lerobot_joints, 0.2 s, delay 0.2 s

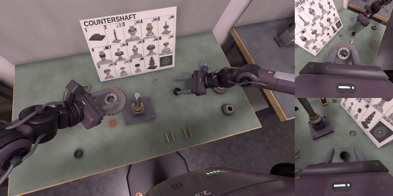R joints 68 71 -103 107 -19 14 -125, 470 -166 923, 30 70 -64, 92 -39 0, 62. L joints 41 94 -44 138 -37 12 -101, 410 158 1114, 36 -67 -65, -88 -47 0, 41. Torso joints 807. Base. Camera 222 103 1577, 33 -13 -94, -26 -96 5
{"right_j1.pos": 68.5, "right_j2.pos": 70.7, "right_j3.pos": -103.4, "right_j4.pos": 106.9, "right_j5.pos": -18.5, "right_j6.pos": 13.7, "right_j7.pos": -125.4, "right_grip.pos": 56, "left_j1.pos": 41.0, "left_j2.pos": 93.6, "left_j3.pos": -44.1, "left_j4.pos": 137.7, "left_j5.pos": -37.3, "left_j6.pos": 12.3, "left_j7.pos": -101.2, "left_grip.pos": 38, "t1.pos": 806.9, "forward.pos": 0.0, "left.pos": 0.0, "turn_left.pos": 0.0}

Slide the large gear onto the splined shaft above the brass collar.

{"right_j1.pos": 68.4, "right_j2.pos": 70.8, "right_j3.pos": -103.4, "right_j4.pos": 107.0, "right_j5.pos": -18.5, "right_j6.pos": 13.7, "right_j7.pos": -125.4, "right_grip.pos": 65, "left_j1.pos": 44.4, "left_j2.pos": 75.8, "left_j3.pos": -42.0, "left_j4.pos": 137.6, "left_j5.pos": -49.6, "left_j6.pos": 1.0, "left_j7.pos": -96.7, "left_grip.pos": 29, "t1.pos": 807.2, "forward.pos": 0.1, "left.pos": 0.0, "turn_left.pos": 0.0}
